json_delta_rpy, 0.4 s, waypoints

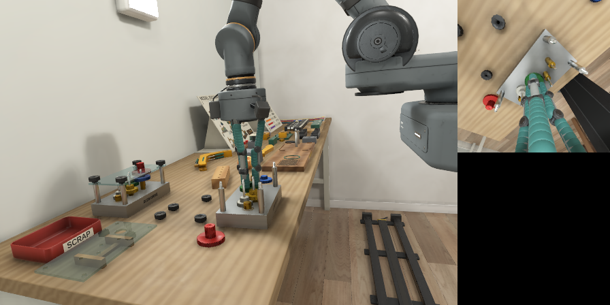R 464 19 870, 0 0 -100, -10 -99 0, 15. Base. Camera 268 638 1062, 35 -92 -19, -94 -34 -8

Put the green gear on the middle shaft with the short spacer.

{"arm": {"position": {"x": 0.1, "y": 0.0, "z": 0.0}, "grip": 0.24}}
